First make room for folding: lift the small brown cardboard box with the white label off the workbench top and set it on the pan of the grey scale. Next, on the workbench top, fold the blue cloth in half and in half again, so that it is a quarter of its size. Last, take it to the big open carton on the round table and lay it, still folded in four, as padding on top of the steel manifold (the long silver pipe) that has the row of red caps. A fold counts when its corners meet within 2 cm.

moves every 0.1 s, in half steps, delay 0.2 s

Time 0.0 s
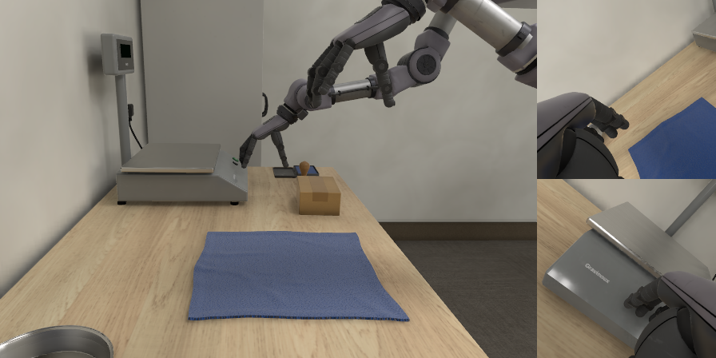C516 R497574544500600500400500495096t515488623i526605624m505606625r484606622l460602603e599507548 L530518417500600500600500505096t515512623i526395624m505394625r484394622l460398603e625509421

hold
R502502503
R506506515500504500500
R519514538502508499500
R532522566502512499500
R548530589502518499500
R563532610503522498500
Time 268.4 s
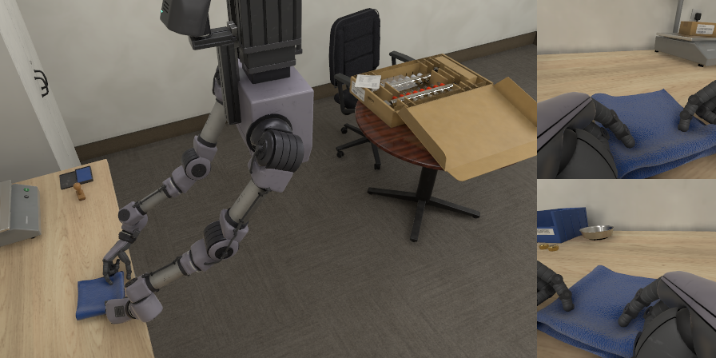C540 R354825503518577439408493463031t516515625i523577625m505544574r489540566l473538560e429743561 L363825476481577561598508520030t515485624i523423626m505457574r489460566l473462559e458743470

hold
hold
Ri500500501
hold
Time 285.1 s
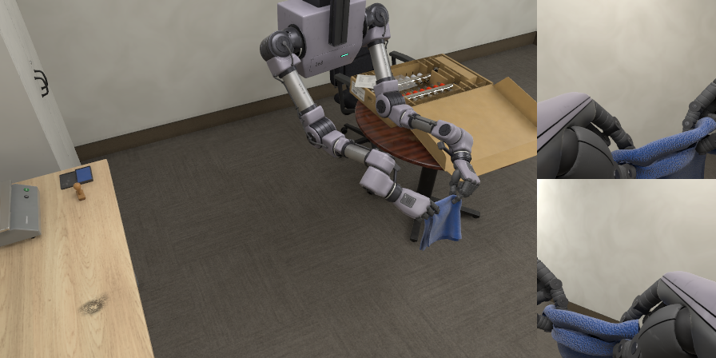C540 R630761512563576518558470424000t515544625i522563626m505545563r488543556l472540551e543736591 L652761526455575452458530586000t511456623i522439625m505455563r488457556l472460551e617736634

B490546573
B490548577
B490551583
B489552583
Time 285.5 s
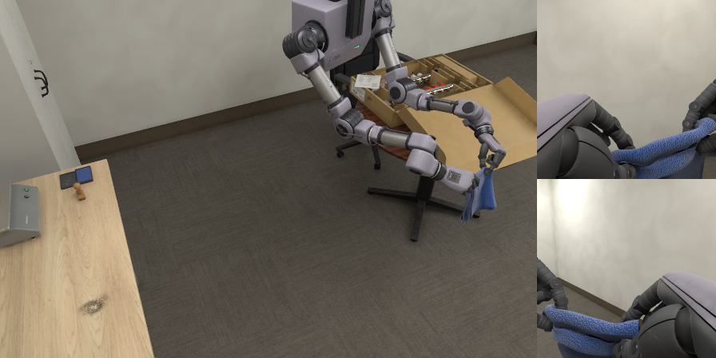C540 R673761544558576530572470437000t515543625i522563626m505545563r488543556l472540551e571736604 L692761563466575444441530575000t511456623i522440625m505455563r488457556l472460551e635736661

B488553586
B488555588
B488555589
B488556590
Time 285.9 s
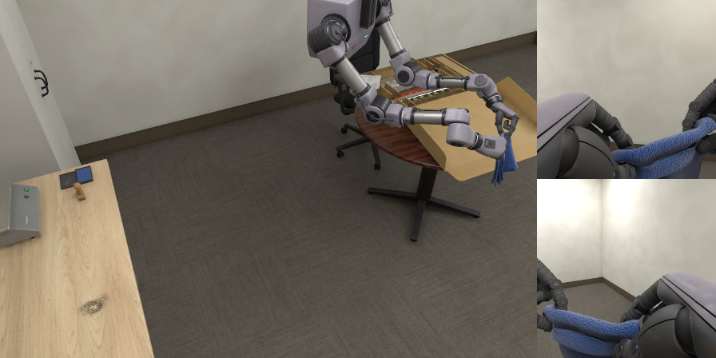C540 R715761594549576544585470456000t515543625i522563626m505545563r488543556l472540551e602736627 L729761616480575437425530559000t511456623i522440625m505455563r488457556l472460551e650736697

B488556590
B488555588
B488554588
B489553585
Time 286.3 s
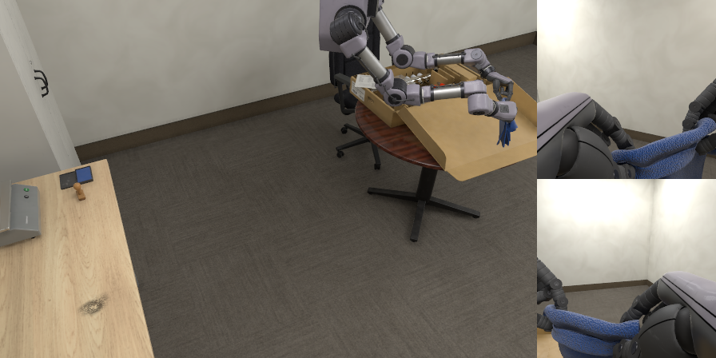C540 R745761656536576555593470480000t515543625i522563626m505545563r488543556l472540551e627736658 L753761681497575434412530538000t511456623i522440625m505455563r488457556l472460551e655736738

B489553585
B489551582
B489549580
B490545573
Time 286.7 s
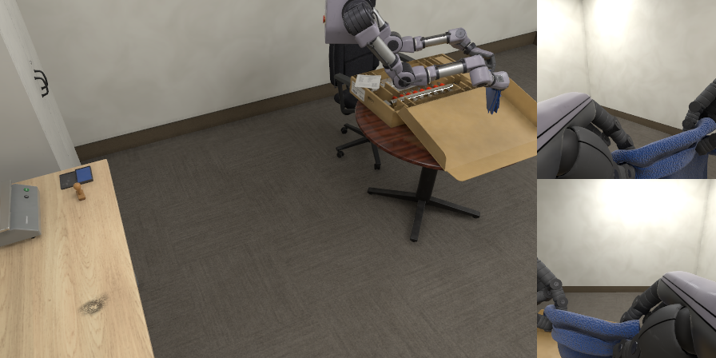C540 R758761719522576562595470503000t515543625i522563626m505545563r488543556l472540551e643736693 L760761746513575435406530515000t510455623i522440625m505455563r488457556l472460551e651736778

B488542569
B488539565
B490536560
B493533553
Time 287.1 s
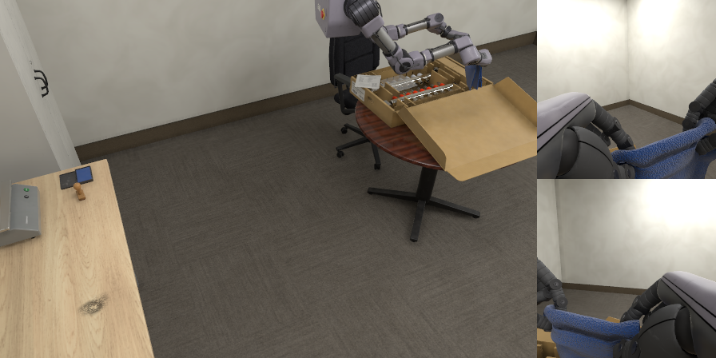C540 R756761775508576565593470523000t515543625i522563626m505545563r488543556l472540551e649736727 L752761801526575440405530495000t510455622i522440625m505455563r488457556l472460551e638736811

B494530549
B495527543
B496523536
B497518529
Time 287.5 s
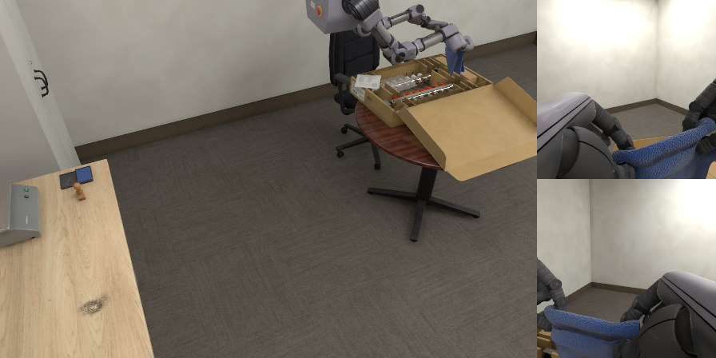C540 R747761814499576565588470536000t515543625i522563626m505545563r488543556l472540551e648736751 L739761839535575444406530481000t510455622i522441625m505455563r488457556l472460551e624736833

B498513522
B499509515
B500505508
hold
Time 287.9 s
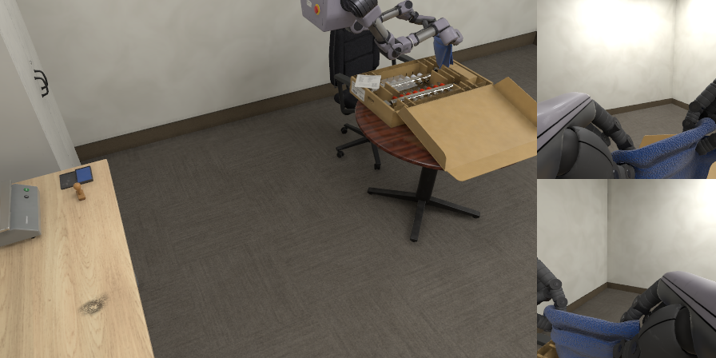C540 R740761833494576565585470543000t515543625i522563626m505545563r488543556l472540551e646736765 L730761858539575447408530474000t510455622i522441625m505455563r488457556l472460551e615736844

hold
hold
hold
hold
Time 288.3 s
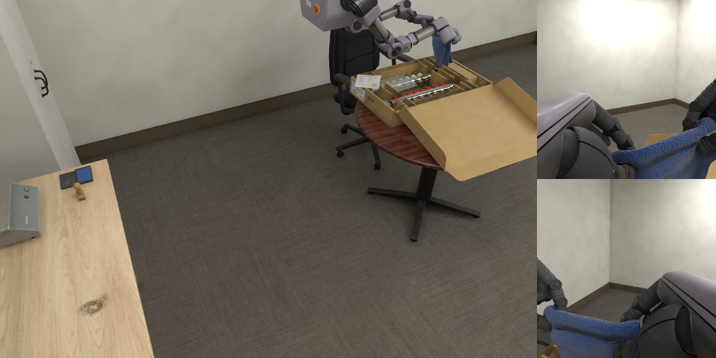C540 R739761835493576565585470544000t515543625i522563626m505545563r488543556l472540551e646736767 L729761860540575448408530473000t510455622i522441625m505455563r488457556l472460551e614736846

hold
hold
hold
hold
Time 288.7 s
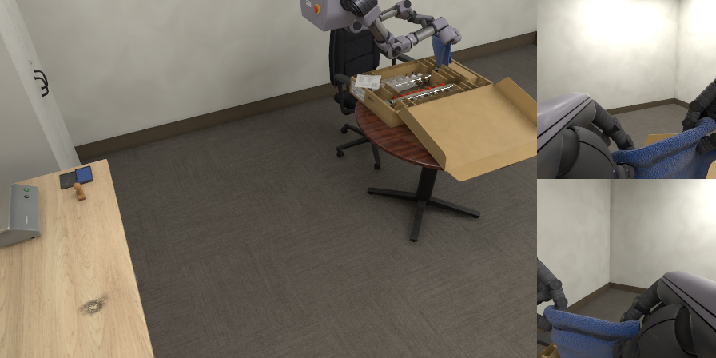C540 R739761835493576565585470544000t515543625i522563626m505545563r488543556l472540551e646736767 L729761860540575448408530473000t510455622i522441625m505455563r488457556l472460551e614736846

hold
hold
hold
hold
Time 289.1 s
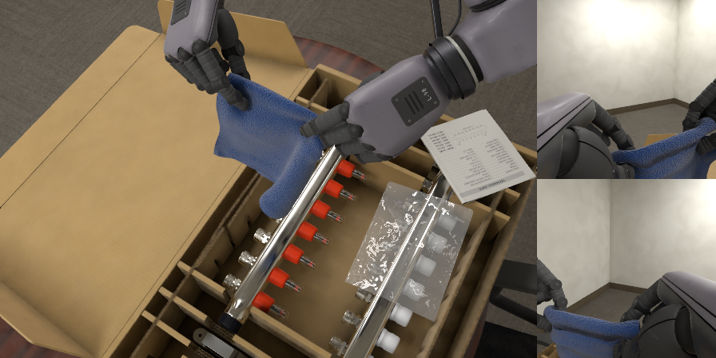C561 R485611342544576452458470414000t515543625i522563626m505545563r488543556l472540551e519586453 L507611328437575519558530576000t510455622i522441625m505455563r488457556l472460551e592586408

hold
hold
hold
hold
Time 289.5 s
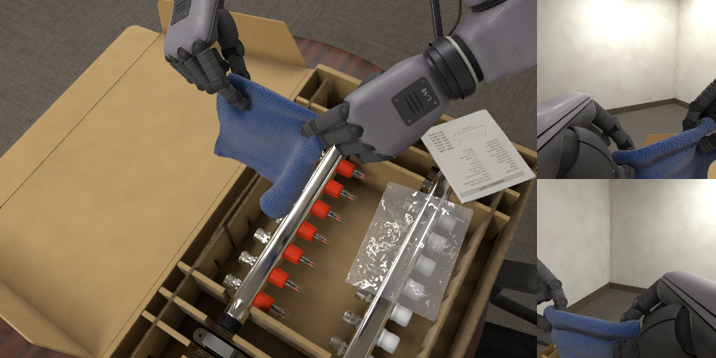C561 R485611342544576452458470414000t515543625i522563626m505545563r488543556l472540551e519586453 L507611328437575519558530576000t510455622i522441625m505455563r488457556l472460551e592586408

hold
hold
hold
hold
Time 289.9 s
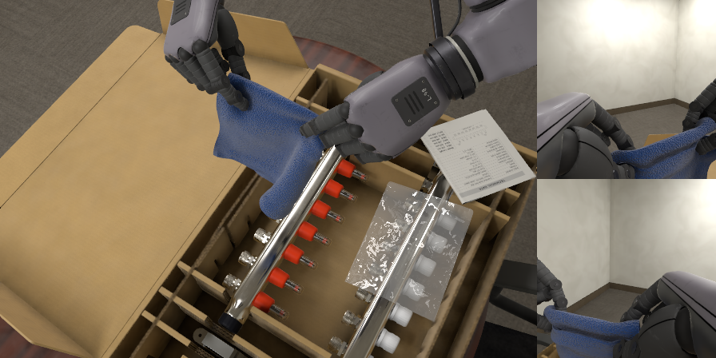C561 R485611342544576452458470414000t515543625i522563626m505545563r488543556l472540551e519586453 L507611328437575519558530576000t510455622i522441625m505455563r488457556l472460551e592586408

hold
hold
hold
R494496481499502502500 L492496479499502502500
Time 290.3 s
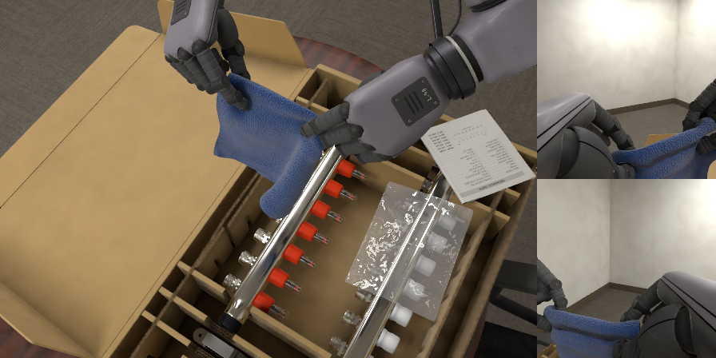C561 R485611342544576452458470414000t515543625i522563626m505545563r488543556l472540551e519586453 L507611328437575519558530576000t510455622i522441625m505455563r488457556l472460551e592586408

R490492461497504501500 L487492458497504501500
R488488448497504501500 L483488442497504501500
R487490449497504501500 L485490444497504501500
R487490451497506503500 L484492446497504501500
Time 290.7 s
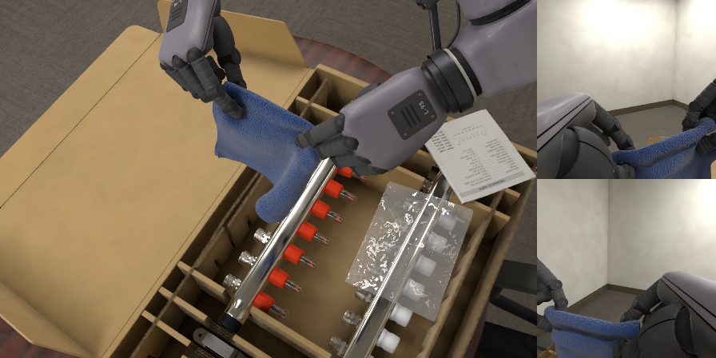C561 R483610337543575450456469415000t515543625i522563626m505545563r488543556l472540551e518583450 L505610323437575519559531575000t510455622i522441625m505455563r488457556l472460551e591582403

R488490454 L485488449497504501500
R493494470 L492492466497502501500
hold
R499502502500502500500
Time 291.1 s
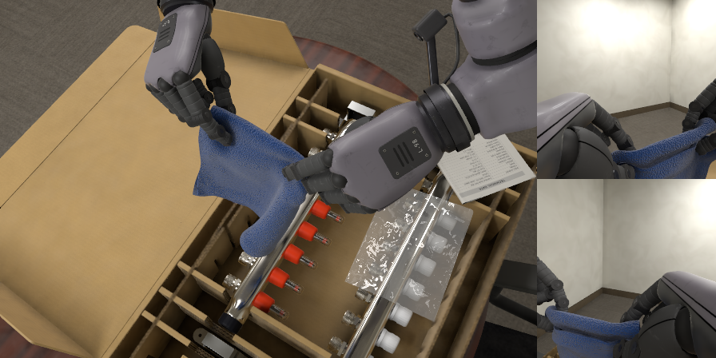C561 R481608327541575448454467417000t515544625i522563626m505545563r488543556l472540551e514574442 L502608312437575520561532572000t510455622i522441625m505455563r488457556l472460551e588568390

hold
hold
R500500500
hold
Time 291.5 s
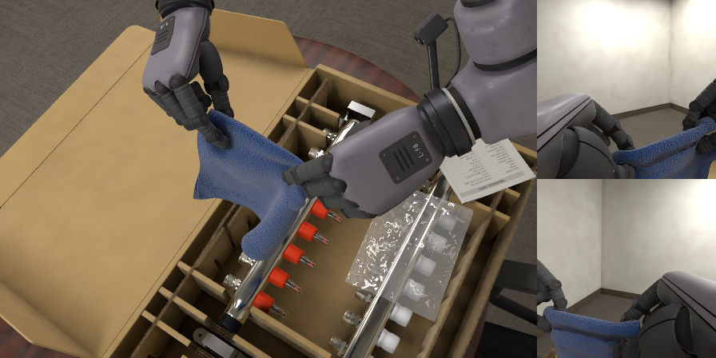C561 R480608327540575447454467418000t515544625i522563626m505545563r488543556l472540551e514572441 L502608312436575519561533572000t510455623i522441625m505455563r488457556l472460551e588566388

hold
hold
hold
R500504500 L500502500
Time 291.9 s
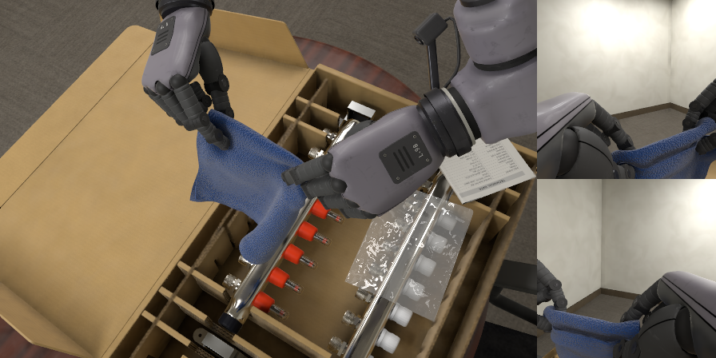C561 R480608327540575447454467418000t515544625i522563626m505545563r488543556l472540551e514572441 L502608312436575519561533572000t510455622i522441625m505455563r488457556l472460551e588566388

R500512500e498510499 L500510500e499508497
R497522501e500524500 L500522500e501522498
R499534502e500538500 L500536500e501536498
R500546500e498542499 L500546500e499538497
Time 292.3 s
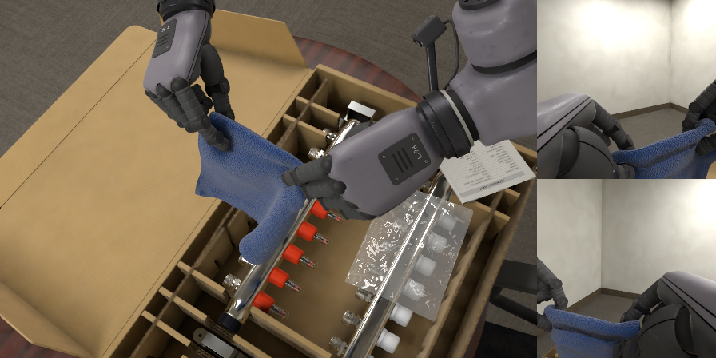C561 R480610327540575447454467418000t515544625i522563626m505545563r488543556l472540551e514573441 L502610312436575520561533572000t510455622i522441625m505455563r488457556l472460551e588566388

R500552500e498542499 L500552500e499536496
R498546499e498540499 L501546498e499536496
R500544500e498542499 L500544500e501540498
R500544500e500542500 L500542500e501542498
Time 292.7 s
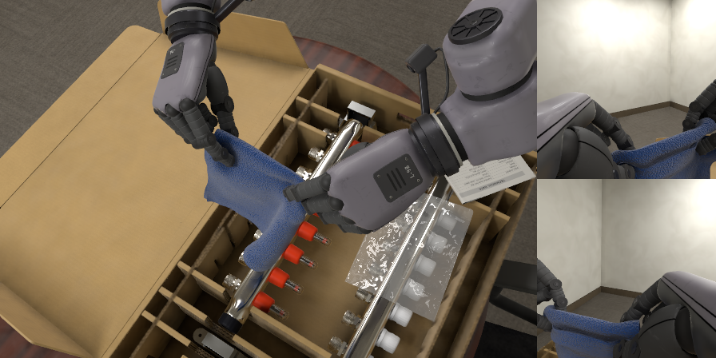C561 R480619327540575447454467418000t515544625i522563626m505545563r488543556l472540551e513581441 L502619312437575520561533572000t510455623i522441625m505455563r488457556l472460551e588574387

R500540500e500542500 L500542500e500542500
R500540500e500542500 L500540500e501540498
R500540500e500542500 L500540500e500542500
R500542500e500540500 L500542500e501540498
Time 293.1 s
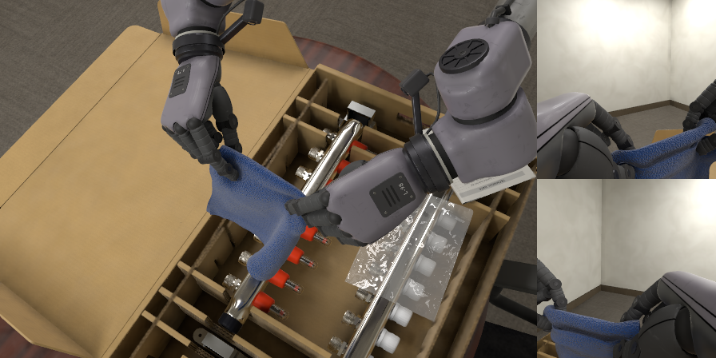C561 R480628327540575447454467418000t515544625i522563626m505545563r488543556l472540551e513589441 L502628312436575520561533572000t510455623i522441625m505455563r488457556l472460551e588582387

R500540500e500542500 L500540500e500542500
R500540500e500542500 L501540498e501542498
R500542500e500542500 L500542500e501542498
R500540500e500542500 L500540500e501540498
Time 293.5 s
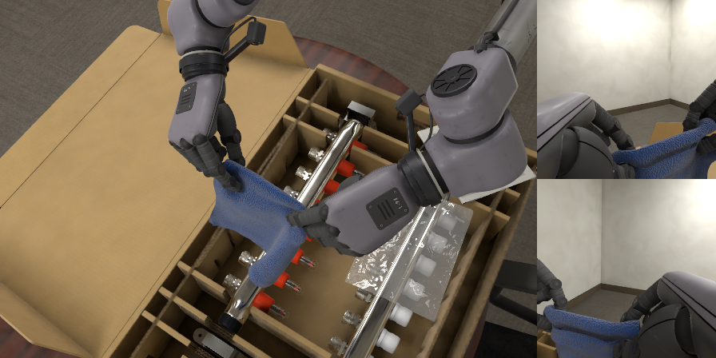C561 R480636327540575447454467418000t515544625i522563626m505545563r488543556l472540551e513597441 L502636312436575519561533572000t510455622i522441625m505455563r488457556l472460551e588590387

R498538499e500542500 L500538500e500542500
R500540500e500542500 L500542500e500544500
R500542500e500542500 L500542500e500542500
R500540500e500542500 L500540500e500542500
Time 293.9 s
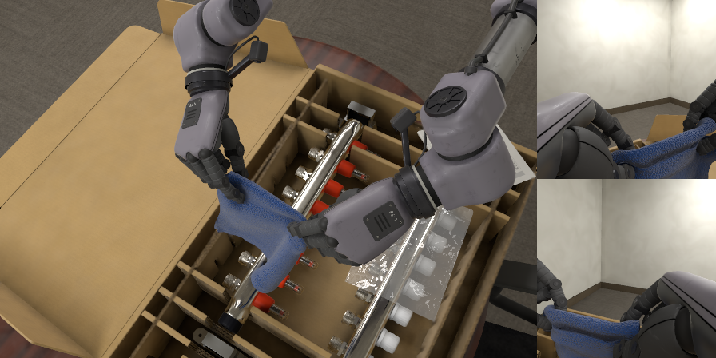C561 R480645327540575447454467418000t515544625i522563626m505545563r488543556l472540551e513606441 L502645312436575520561533572000t510455622i522441625m505455563r488457556l472460551e588599387

R500534500e500544500 L500534500e501546503
R500524500e502540501 L500524500e501544504
Re502522501 Le501526503
hold
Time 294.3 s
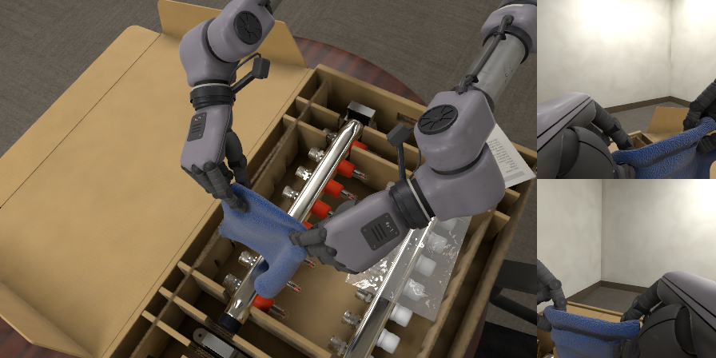C561 R480652327540575447454467418000t515544625i522563626m505545563r488543556l472540551e513615441 L502652312436575519561533572000t510455622i522441625m505455563r488457556l472460551e588608387

hold
hold
hold
R501518504 L503520503
